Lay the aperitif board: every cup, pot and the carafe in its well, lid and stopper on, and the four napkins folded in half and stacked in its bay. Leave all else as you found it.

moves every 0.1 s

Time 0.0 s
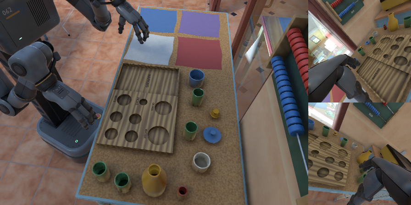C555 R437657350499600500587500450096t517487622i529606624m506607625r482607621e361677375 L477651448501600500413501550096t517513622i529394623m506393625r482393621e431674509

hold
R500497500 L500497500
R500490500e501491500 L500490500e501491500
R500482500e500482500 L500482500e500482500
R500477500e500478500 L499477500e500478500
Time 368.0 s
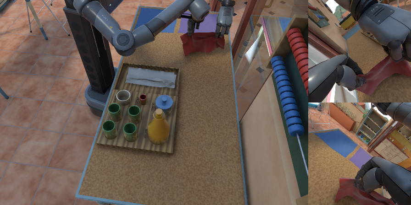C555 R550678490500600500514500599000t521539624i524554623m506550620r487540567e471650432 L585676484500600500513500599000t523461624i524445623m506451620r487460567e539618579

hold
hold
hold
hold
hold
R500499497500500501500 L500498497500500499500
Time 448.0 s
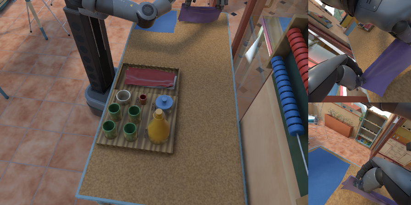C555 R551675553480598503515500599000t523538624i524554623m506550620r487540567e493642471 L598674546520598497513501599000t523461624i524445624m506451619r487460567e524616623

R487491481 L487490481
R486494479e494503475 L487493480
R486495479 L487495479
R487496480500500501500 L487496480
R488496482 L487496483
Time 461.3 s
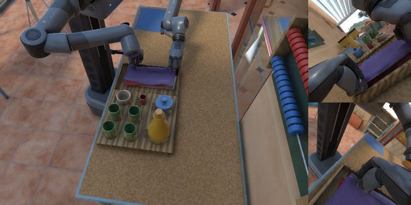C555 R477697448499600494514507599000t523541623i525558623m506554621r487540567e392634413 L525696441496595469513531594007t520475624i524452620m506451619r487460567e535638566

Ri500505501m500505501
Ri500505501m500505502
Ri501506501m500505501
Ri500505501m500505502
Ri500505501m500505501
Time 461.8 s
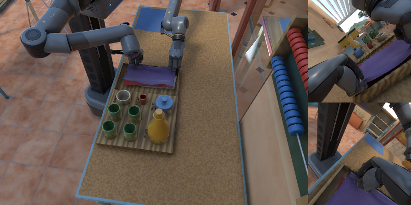C555 R477697448499600494514507599003t523543622i525565624m506561623r487540567e392634413 L525696441496595469513531594007t520475624i524452620m506451619r487460567e535638566

Ri500505501m500505501
Ri500505501m500505501
Ri500504500m500505501
Rm500505501
Rm500505501
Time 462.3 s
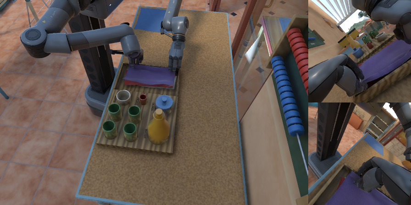C555 R477697448499600494514507599011t523543622i526571625m506570625r487540567e392634413 L525696441496595469513531594007t520475624i524452620m506451619r487460567e535638566

Rm500503500
hold
hold
R500500501 L500499502501500500500
R500499503i500501500 L501499505e502493501
R502495505502499499500i500502500 L501496507503500499500
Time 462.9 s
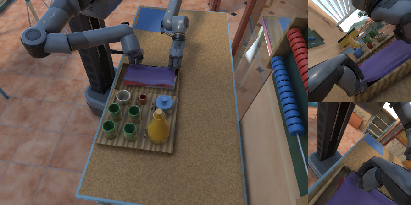C555 R477697449499600494514507599012t523543622i526571624m506572624r487540567e392634413 L525696442496595470513530594007t520475624i524452620m506451619r487460567e536637566

R503491507503499499500i500503501 L501493509506500499500t500501500
R505487507504500499500i500501500 L501488508507500499500
R506486505i500499500 L502483505508500499500
R507484502503500500500 L505482503509500499500
R510482502503500500500 L508483502509500499500
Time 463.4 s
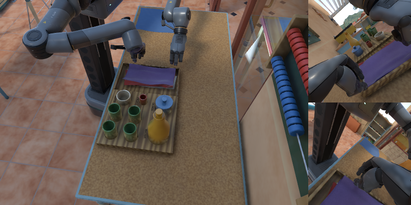C555 R480690452500600499513501599012t523543622i526572625m506572625r487540567e394635413 L526689446498598482513518598007t520475624i524452620m506451619r487460567e537624565

R512483502503500500500 L511483502509500499500
R512485503503500500500 L512483502509500499500
R510487502 L511486501508500499500
R508489502502500499500 L509488500506500499500
R505492501 L507491501504500499500
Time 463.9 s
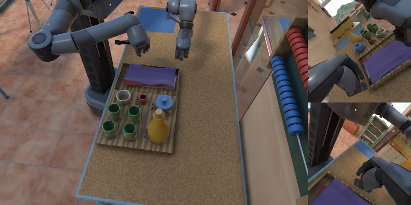C555 R486682453501600504513496599012t523543622i526572625m506572625r487540567e399637411 L532681447500600498514502599008t520475624i524452620m506451619r487460567e536615560

R503495501 L504494501503500500500
R502498501 L502497500502500500500
R501499500
L500500500
R500500500
hold
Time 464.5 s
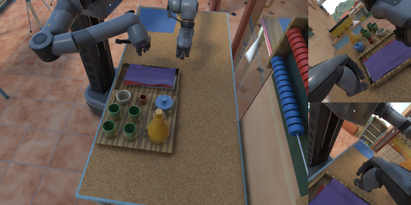C555 R487681453501600504513496599012t523543622i526572625m506572625r487540567e400637411 L533680447500600500514500599008t520475624i524452620m506451619r487460567e536615559

R500498500e500495499 L500498501e500494500
R500493500e500490499 L500493500e500489500
R500486500e500486500 L500486500e500485500
R500480501e500481500 L500480500e500481500
R499476501e500478500 L500475500e500478500
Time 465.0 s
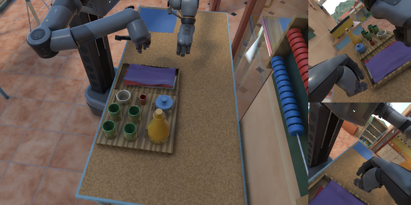C555 R487675453501600504513496599012t523543622i526572625m506572624r487540567e400631411 L533674447500600500514500599008t520475624i524452620m506451619r487460567e535608559

R499474500e500478500 L499474500e500477501
R500476500e500478500 L499475500e500478501
R500478500e501478500 L500478500e500478500
R500480500e500479500 L500480501e500479500
R500480500e500480500 L500481501e500480500
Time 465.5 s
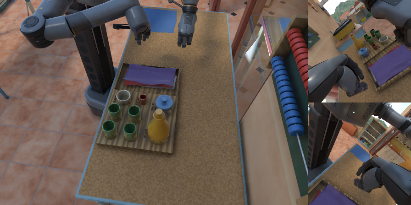C555 R487664453501600504513496599012t523543622i526572625m506572624r487540567e400619411 L533662447500600500514500599008t520475624i524452620m506451619r487460567e535596559

R500480500e500480500 L500480500e500481500
R500480500e501480500 L500479500e500480500
R500481500e500481500 L500481500e500481500
R500481500e500481500 L500481500e500481500
R500481500e500481500 L500481500e500481500
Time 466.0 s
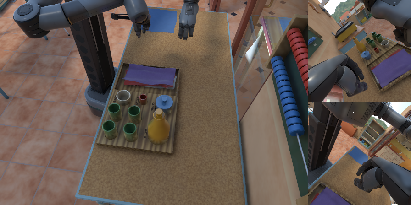C555 R487652453501600504513496599012t523543622i526572625m506572625r487540567e400608411 L533650447500600500514500599008t520475624i524452620m506451619r487460567e535585559

R500482501e500481500 L500482500e500481500
R500487501e500483500 L500487500e500483499
R500494500e499489500
Re499496500 L500499500
hold
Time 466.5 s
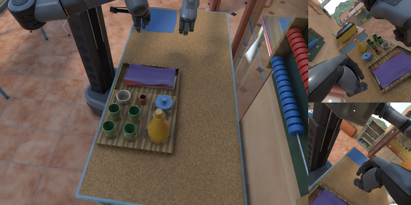C555 R487646453501600504513496599012t523543622i526572625m506572625r487540567e400601411 L533645447500600500514500599008t520475624i524452620m506451619r487460567e535579559

hold
hold
R501500504t496492501i499494500m500494500 L501500503t497495500i501490503m500489504
R502501507t493479501i500499500m500499500 L502502507t497501500i502479505m500479506
R504504512t494475501i501507500m500507500 L504504512t497507500i502476504m500477505
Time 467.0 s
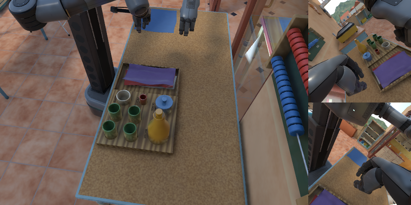C555 R487647454501600504513495599014t521539623i526569625m506569625r487540567e401602411 L533645448500600500514500599012t519473624i524446622m506445622r487460567e536579560

R507506517t497476500i501514500m500514500 L506506516t499514500i502478502m500479502
R509507523500501500500t499479500i502516500m500517500 L509508522t499517500i502481500m500482500
R511509528t500481500i502517500m500517500 L511510527t500518500i502482500m500482500
R512511533499501500500t500487500m500512500 L512512532t500515500i501486500m500485500
R514512537 L514513535e503501530
